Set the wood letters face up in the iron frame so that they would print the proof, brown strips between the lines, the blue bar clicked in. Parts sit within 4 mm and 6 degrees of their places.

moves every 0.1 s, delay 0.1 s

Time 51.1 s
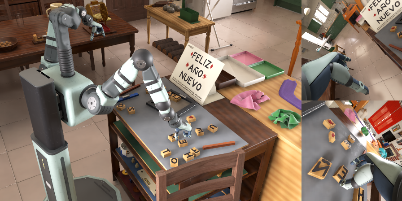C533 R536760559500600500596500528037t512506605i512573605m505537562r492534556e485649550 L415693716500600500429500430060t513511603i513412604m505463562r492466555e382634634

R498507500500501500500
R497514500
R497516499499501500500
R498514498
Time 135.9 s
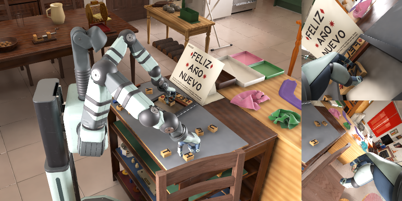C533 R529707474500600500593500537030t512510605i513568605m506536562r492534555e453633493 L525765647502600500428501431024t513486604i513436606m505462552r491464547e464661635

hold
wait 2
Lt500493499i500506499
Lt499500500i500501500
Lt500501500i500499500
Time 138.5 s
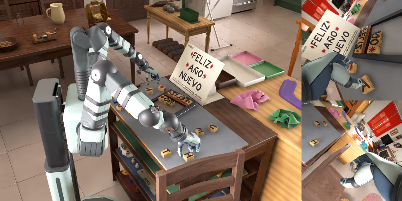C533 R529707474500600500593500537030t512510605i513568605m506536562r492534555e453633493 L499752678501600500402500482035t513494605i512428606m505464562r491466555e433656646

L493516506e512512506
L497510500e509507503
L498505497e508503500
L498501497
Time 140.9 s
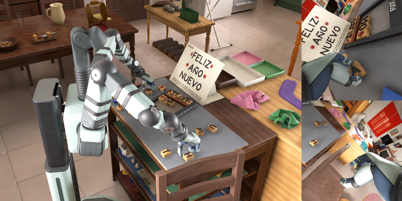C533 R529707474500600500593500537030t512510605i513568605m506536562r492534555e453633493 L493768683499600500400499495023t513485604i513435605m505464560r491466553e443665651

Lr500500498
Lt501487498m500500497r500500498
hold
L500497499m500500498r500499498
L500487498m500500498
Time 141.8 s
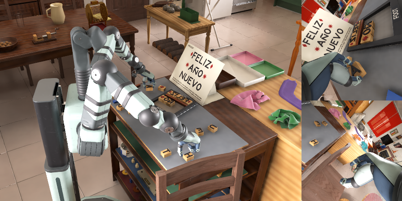C533 R529706474500600500593500537030t512510605i513568605m506536562r492534555e453633493 L494759682500600500400500493023t512485604i513436605m505463554r491465549e444659646

L532486465500483500500
L539494458500480500500
L542497454500479500500
L543499452500478500500
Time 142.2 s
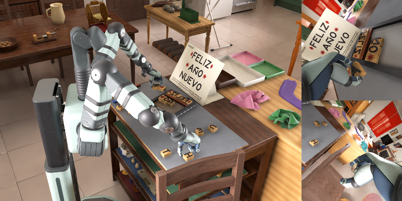C533 R529707474500600500593500537030t512510605i513568605m506536562r492534555e453633493 L506752669499600500404500471024t512485604i513436605m505462553r491464547e453650631

L542501453500478499500
L540502455500479499500
L536502459500481500500
L527504469500485500500
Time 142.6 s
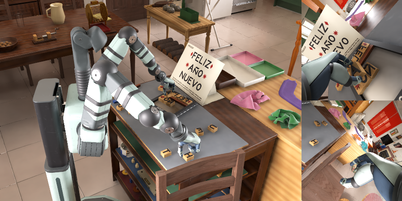C533 R529707474500600500593500537030t512510605i513568605m506536562r492534555e453633493 L522753651500600500416500446024t512485604i513436605m505462553r491464547e468649611

L516506480500490499500
L506509491
L501510498
L499507501
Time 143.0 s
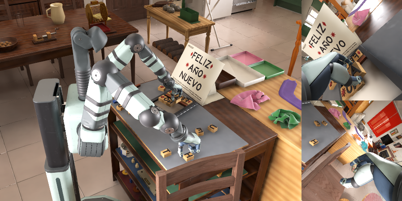C533 R529707473500600500593500537030t512510605i513568605m506536562r492534555e453633493 L533756639500600500428500431024t512485604i513436605m505462553r491464547e475652600

L500503501
hold
hold
hold
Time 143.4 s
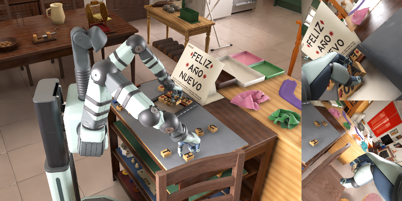C533 R529707474500600500593500537030t512510605i513568605m506536562r492534555e453633493 L533758640500600500428500431024t512485604i513436605m505462553r491464547e477654601

hold
hold
L498499500
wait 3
L499509501500499500500
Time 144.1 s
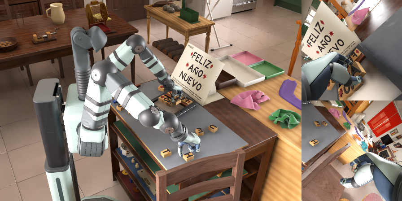C533 R529707474500600500593500537030t512510605i513568605m506536562r492534555e453633493 L533758640500600500428500431024t512485604i513436605m505462553r491464547e477654601

L498517502
L498517501
L498512500
L497507502
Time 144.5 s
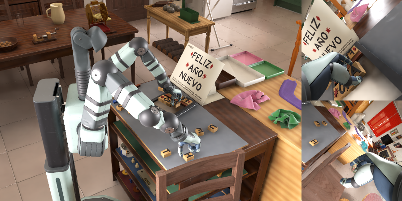C533 R529707474500600500593500537030t512510605i513568605m506536562r492534555e453633493 L532764640500600500428500430024t512485604i513436605m505462553r491464547e479657602

L495503504
L495503503
L498504501
L498504501
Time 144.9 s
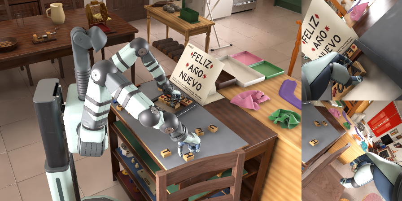C533 R529707473500600500593500537030t512510605i513568605m506536562r492534555e453633493 L531766641500600500428500430023t513485604i513436605m505462553r491464547e480658603

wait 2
Lt500493499i500507499
Lt500501500i500501500
Li500499500
hold
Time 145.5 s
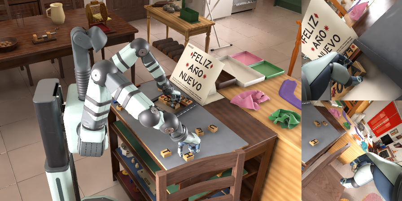C533 R529707473500600500593500537030t512510605i513568605m506536562r492534555e453633493 L531766641500600500428500430025t513487604i513435605m505462553r491464547e481659603

Lt500501500i500499500
Li500499500
Lt500503500i500497500
hold
Lm500501502r500501502
Lm500500505r500501504
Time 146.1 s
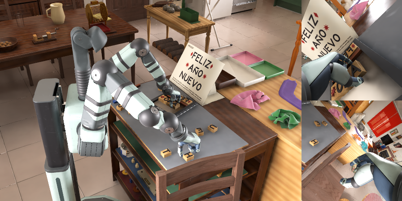C533 R529707474500600500593500537030t512510605i513568605m506536562r492534555e453633493 L531767641500600500428500430030t513490605i513432605m505462553r491464547e481659603

L500493500m500500506r500501505
L500483500m500500505r500501505
L498475503500502500500m500500504r500501504
L496472508500505500500m500500503
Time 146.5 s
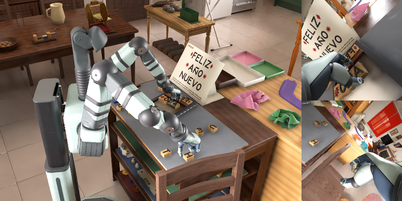C533 R529707474500600500593500537030t512510605i513568605m506536562r492534555e453633493 L531762642500600500428500430030t513490605i513431605m505463559r491466553e479657603

L493475516500512500500t499501500i500499500
L489480526500520500500m500500502r500500501
L486487536500527500500t500502500i500498500
L484494543500532500500
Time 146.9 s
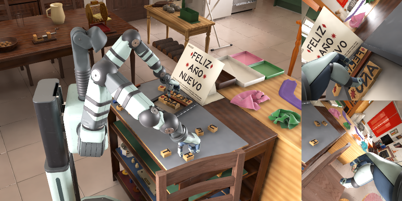C533 R529707473500600500593500537030t512510605i513568605m506536562r492534555e453633493 L528753650500600500415500448031t513491605i513430605m505463562r491467555e471651610

L483499546500534500500t500502500i500498500
L483500546500535500500
L482499545500535500500t500502500
L481499545500535499500i500499500
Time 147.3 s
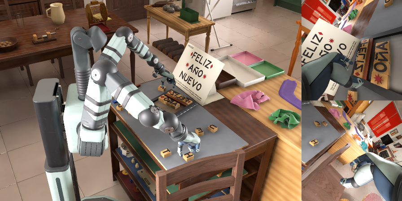C533 R529707474500600500593500537030t512510605i513568605m506536562r492534555e453633493 L522752669500600500400500494034t513493605i513429605m505463563r491467555e461656632

L481500544500534499500i500498500
L483504540500531500500t500501500
L487508533500524500500i500499500
L492511523500516500500
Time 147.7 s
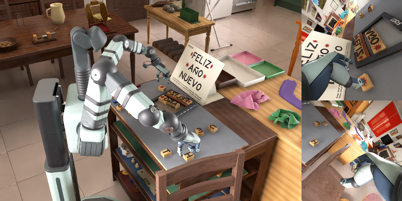C533 R529706474500600500593500537030t512510605i513568605m506536562r492534555e453633493 L515754687500600500409500541036t513494605i513427605m505463563r491467555e454674651

L496512512501508500500
L498511503
L499508499
L499504498
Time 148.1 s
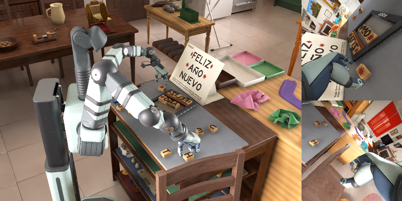C533 R529707474500600500593500537030t512510605i513568605m506536562r492534555e453633493 L513759692500600500414500550037t513494605i513427605m505463563r491467555e451689658

hold
L500500499
L500499499
hold
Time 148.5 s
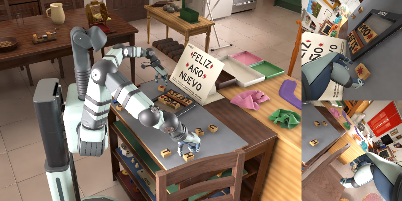C533 R529707474500600500593500537030t512510605i513568605m506536562r492534555e453633493 L514760692500600500413500550037t513494605i513427605m505463563r491467555e452690658

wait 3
L499498497
hold
L499498497
hold
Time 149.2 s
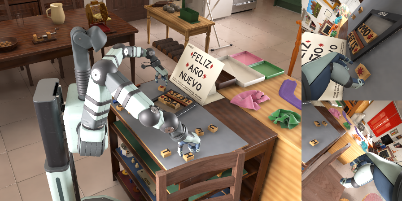C533 R529707474500600500593500537030t512510605i513568605m506536562r492534555e453633493 L514760692500600500413500550037t513494605i513427605m505463563r491467555e452690658

hold
L501508499
L502517499
L501518499
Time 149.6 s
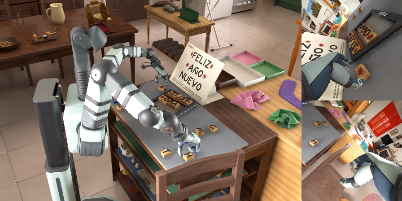C533 R529707474500600500593500537030t512510605i513568605m506536562r492534555e453633493 L514761692500600500413500550037t513494605i513427605m505463563r491467555e452691658

L500513499
L499506499
hold
L499499498
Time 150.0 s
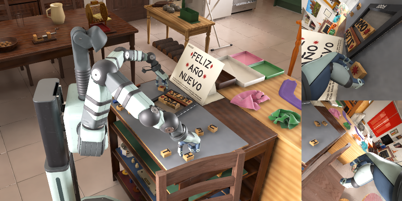C533 R529707474500600500593500537030t512510605i513568605m506536562r492534555e453633493 L515768692500600500413500550037t513494605i513427605m505463563r491467555e453695658

Lt500499500i500502500
Lt500495500i500505500
Lt500492500i500508500
Lt500489500i500510500
Lt500498500i500503500m500500499
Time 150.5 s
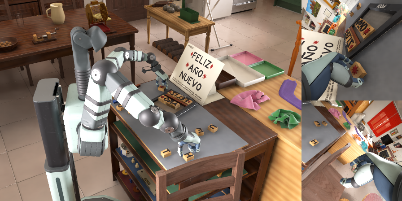C533 R529707474500600500593500537030t512510605i513568605m506536562r492534555e453633493 L515768692500600500413500550030t513490605i513432605m505463563r491467555e453695658

Lt501494499i501507499m500500498r500499498
Lt501489498i502512498m500500497r500500497
Lt501488498i501512498m500500497
Lt500487498i501513498m500500497r500500498
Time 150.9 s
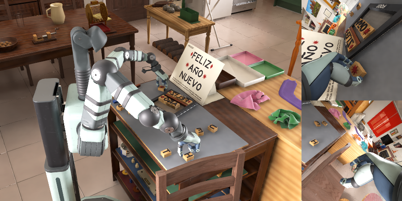C533 R529707474500600500593500537030t512510605i513568605m506536562r492534555e453633493 L515768692500600500413500550024t513486604i513436605m505463561r491466554e453695658

Lm500500497r500500498
Li501513498r500500498
Lt501487498m500500497r500500498
hold
L499497499m500500498r500499498
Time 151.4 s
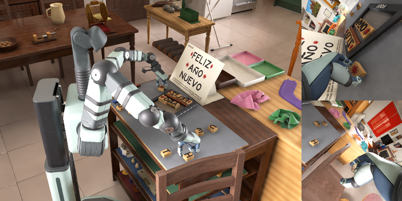C533 R529707474500600500593500537030t512510605i513568605m506536562r492534555e453633493 L515768692500600500413500550024t512486604i513436605m505463556r491466551e453695658

L499486499m500500498r500499498
L499475497
L502468489500496500500e499466494
L507468480500490500500m500499499r500499499
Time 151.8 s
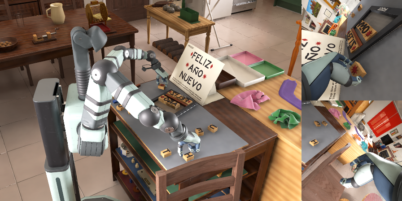C533 R529707474500600500593500537030t512510605i513568605m506536562r492534555e453633493 L515763692500600500413500550024t512486604i513436605m505463554r491465548e453692658

L512475468500481500500
L515483458500474500500
L519490450500468500500
L522496443500463500500
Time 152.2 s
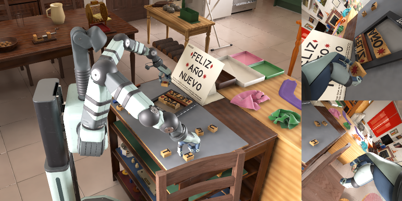C533 R529706474500600500593500537030t512510605i513568605m506536562r492534555e453633493 L519753682500600500405500532024t512486604i513436605m505462553r491464548e456668647

L524499438500460501500
L523499435500460501500
L522499437500462500500e531484428
L522500443501463500500e530495428
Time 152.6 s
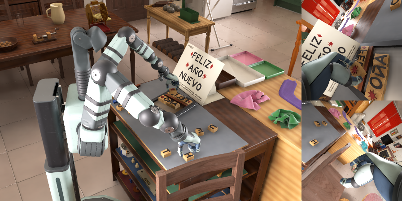C533 R529707474500600500593500537030t512510605i513568605m506536562r492534555e453633493 L529752655499600500404499471024t512486604i513436605m505462553r491464547e466652622

L519503454500470500500e525505443
L514506468500479499500
L508510483500488499500
L502513494
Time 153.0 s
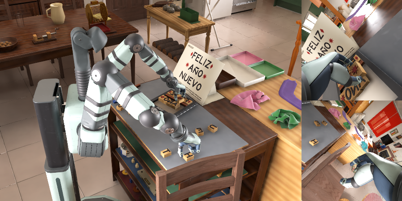C533 R529707473500600500593500537030t512510605i513568605m506536562r492534555e453633493 L537753635500600500425500434024t513486604i513436605m505462553r491464547e475652598

L500511499
L499506500
L500501499
hold
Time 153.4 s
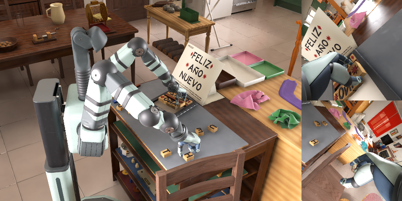C533 R529707474500600500593500537030t512510605i513568605m506536562r492534555e453633493 L538758633500600500428500431024t513486604i513436605m505462553r491464547e478655596

hold
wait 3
L498500501
L498500502
hold
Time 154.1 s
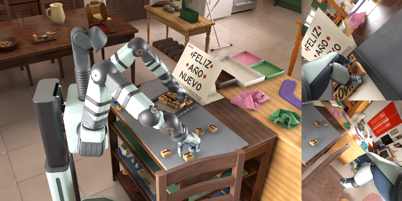C533 R529707474500600500593500537030t512510605i513568605m506536562r492534555e453633493 L538758633500600500428500431024t513486604i513436605m505462553r491464547e479655596

hold
L499500500
L499503502500499500500
L498507504499499500500
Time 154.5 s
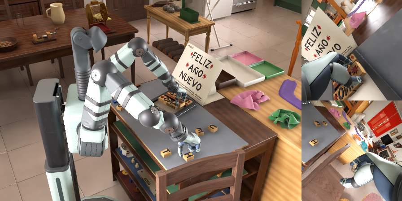C533 R529707474500600500593500537030t512510605i513568605m506536562r492534555e453633493 L538758634500600500428500431024t513486604i513436605m505462553r491464547e479655597

L497510505495499495500
L496511504490500491500
L496508504492500492500
L497503503
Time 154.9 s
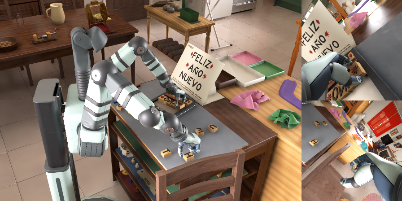C533 R529707473500600500593500537030t512510605i513568605m506536562r492534555e453633493 L538762635506600493429499430024t513486604i513436605m505462553r491464547e479657603

L497500501
L497499500
L498501500503500503500
L500504499506500506500
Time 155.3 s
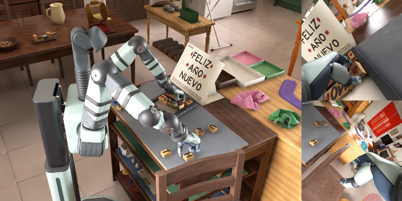C533 R529707473500600500593500537030t512510605i513568605m506536562r492534555e453633493 L537763636509599491429500430024t513486604i513436605m505462553r491464547e478657606

L501507499507500507500
L502509499506500506500
L501506499504500503500
hold
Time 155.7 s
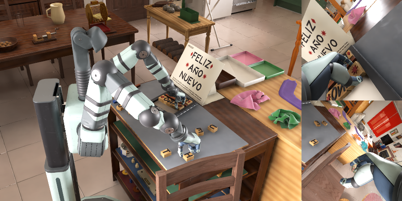C533 R529707473500600500593500537030t512510605i513568605m506536562r492534555e453633493 L538766636500600500429500430024t513486604i513436605m505462553r491464547e482660600

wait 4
Lt501493499i501506499
Lt501500500i500501500
Lt500501500i500499500
hold
Lt500501500i500499500
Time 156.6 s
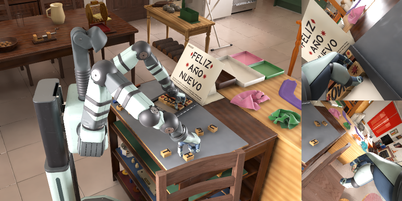C533 R529707474500600500593500537030t512510605i513568605m506536562r492534555e453633493 L538766636500600500428500430026t513487604i513435605m505462553r491464547e483661599

Lt500501500i500499500
Lt500503500i500497500
hold
Lm500501503r500501503
Lm500500505r500501504
L499494500t499500500m500500505r500501505
L499484501m500500505r500501504
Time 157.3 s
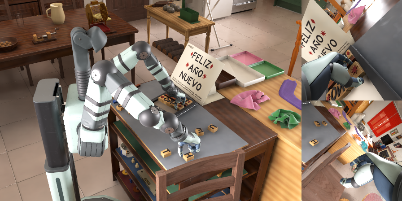C533 R529707474500600500593500537030t512510605i513568605m506536562r492534555e453633493 L538766636500600500429500430031t513491604i513432605m505462557r491465551e483661599

L496477502500498500500t500497500i500503500m500501505r500501504
L492476505500496500500t501492500i501507500m500501502r500500501
L484477510500491500500t500499500i500501500m500501502r500500502
L473480518500485500500t499500500i500499500m500500501
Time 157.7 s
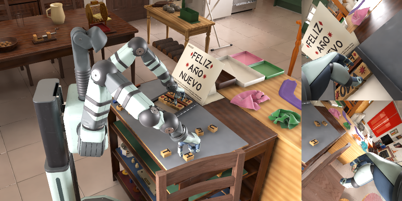C533 R529707474500600500593500537030t512510605i513568605m506536562r492534555e453633493 L536757637500600500431500427024t513486605i513436605m505463561r491466554e479655598

L463485525500479500500t500501500i500499500
L455493529500474500500
L450498532500470500500t500499500i500501500
L447499536500468500500t500494499i500506499m500500499r500500499
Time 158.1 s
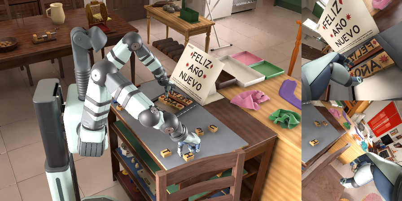C533 R529707474500600500593500537030t512510605i513568605m506536562r492534555e453633493 L522753646500600500454500411026t513487605i513435605m505463562r491466556e473650599

L446499539500467501500t500498500i500501500m499500500r500500499
L445500539500468501500t500497500i500502500m499500500
L445500539500467500500t500494499i500506499m500500499r500500499
L445500538500467500500t500499500i500501500m501500500r500500501
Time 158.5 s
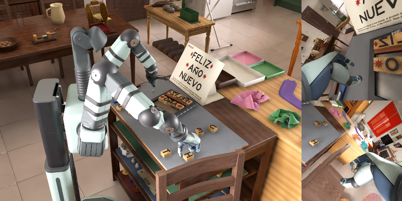C533 R529707474500600500593500537030t512510605i513568605m506536562r492534555e453633493 L500753662500600500499500400021t513484604i513437605m505463562r491466555e470649606

L446499537501468500500t500496500i500504500r501500500
L447498535501469500500t500501501i500499501m500500501r500500501
L452500532500472500500
L460504526500476501500t500501500i499500500
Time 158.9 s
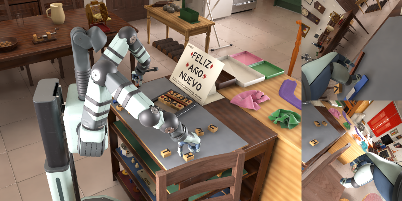C533 R529707474500600500593500537030t512510605i513568605m506536562r492534555e453633493 L475752680500600500550500413016t513481605i513440605m505463562r492466555e466650617

L469508520500482501500
L480511513501489500500
L488513507501494500500
L494513503
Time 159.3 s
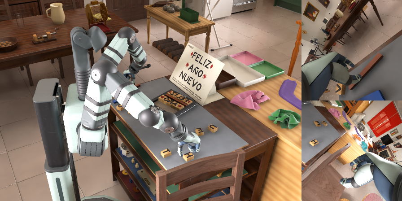C533 R529707474500600500593500537030t512510605i513568605m506536562r492534555e453633493 L463757688500600500569500427017t513481604i512440605m505463562r491466556e465654626

L498510501500499500500
L500506500
hold
hold
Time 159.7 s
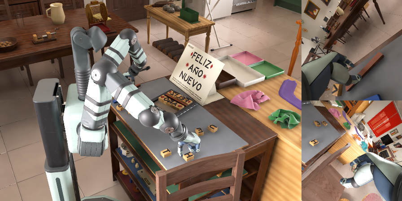C533 R529707474500600500593500537030t512510605i513568605m506536562r492534555e453633493 L463760689500600500570500429017t513481604i512440605m505464562r491466556e466657629

hold
hold
hold
L500499498
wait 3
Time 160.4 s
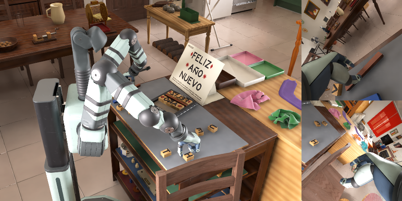C533 R529707474500600500593500537030t512510605i513568605m506536562r492534555e453633493 L463761689500600500570500429017t513481604i512440605m505464562r491466556e466657629

L498511499
L498522498500501500500
L498523498
L498516499
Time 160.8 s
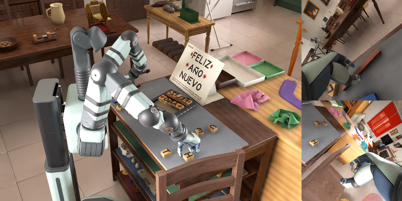C533 R529707474500600500593500537030t512510605i513568605m506536562r492534555e453633493 L463767688500600500569500428017t513481604i512440605m505464562r491466556e467660631

L499508499
hold
hold
Lt500498500i500502500
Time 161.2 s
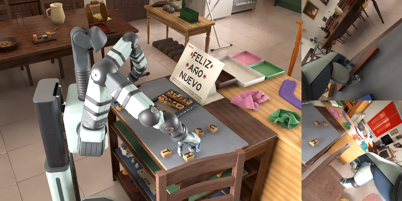C533 R529707474500600500593500537030t512510605i513568605m506536562r492534555e453633493 L463770689500600500569500428017t513481604i512440605m505464562r491466556e469663633

Lt500495500i500505500
hold
Lt500496500i501505500
Lt500496500i501505500
Lt500496500i501505500
